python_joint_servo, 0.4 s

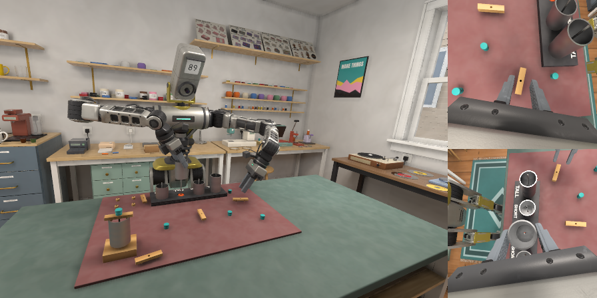R joints 100 45 -98 113 -64 63 -43, 372 -59 1011, -13 48 -87, 96 27 0, 52. L joints 82 50 -93 84 -65 71 -76, 475 189 914, -12 -48 -87, -97 24 0, 32. Torso joints 419. Base. Camera 1206 -222 1269, -90 38 -22, 38 92 6
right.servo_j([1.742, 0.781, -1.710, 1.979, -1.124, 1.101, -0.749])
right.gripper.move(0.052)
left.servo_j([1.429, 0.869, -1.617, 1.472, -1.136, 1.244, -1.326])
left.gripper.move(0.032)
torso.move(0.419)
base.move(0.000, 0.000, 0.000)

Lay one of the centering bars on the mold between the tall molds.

right.servo_j([1.658, 0.771, -1.796, 1.977, -1.220, 0.992, -0.779])
right.gripper.move(0.046)
left.servo_j([1.398, 0.838, -1.671, 1.450, -1.137, 1.168, -1.352])
